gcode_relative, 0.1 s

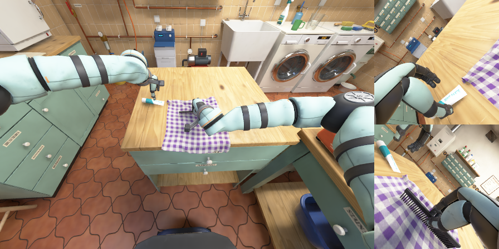R 632 -65 851, 46 7 -88, 88 12 47, 2, tips 13 32 105, 17 46 105, 3 46 106. L 703 110 901, 7 -1 -100, -99 10 -7, 47, tips 12 -9 104, 18 -69 105, 4 -69 106. Base. Head -3 34. Camera 220 -5 1245, 64 -4 -76, -5 -100 1

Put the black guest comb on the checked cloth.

T1 G91 G1 X0.0 Y0.0 Z0.0 A0.0 B0.0 C0.0 S3.6
T1 M100 (thumb) -0.2 -1.3 0.5
T1 M100 (index) 0.1 1.6 0.2
T1 M100 (middle) -0.1 1.6 0.5
T2 G91 G1 X0.0 Y0.0 Z0.0 A0.0 B0.0 C0.0 S47.4
